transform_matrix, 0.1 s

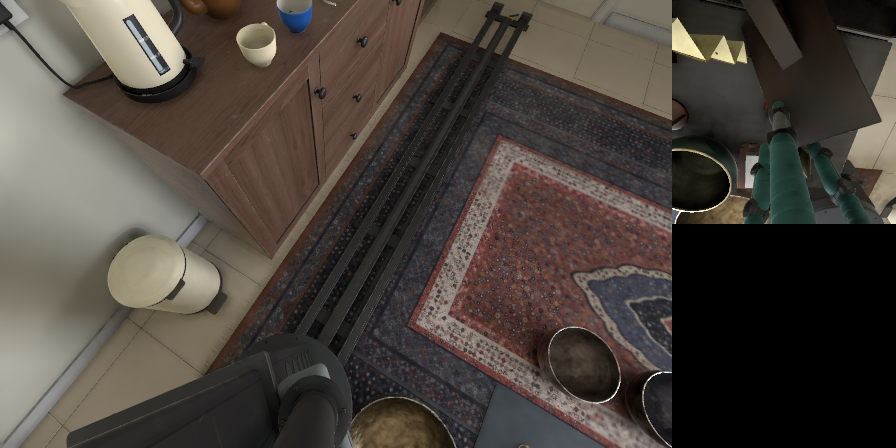R 568 -263 404, 2 -1 -100, -1 -100 1, 54. Base. Camera -139 228 1297, -34 14 -93, 37 93 0
matrix: 1.000 -0.012 0.016 0.568 -0.012 -1.000 -0.013 -0.263 0.017 0.013 -1.000 0.404; gripper: 0.054
base: 0.000 0.000 0.000

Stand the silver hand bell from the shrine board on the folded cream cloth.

matrix: 1.000 -0.015 0.001 0.567 -0.015 -1.000 -0.010 -0.264 0.001 0.010 -1.000 0.407; gripper: 0.050
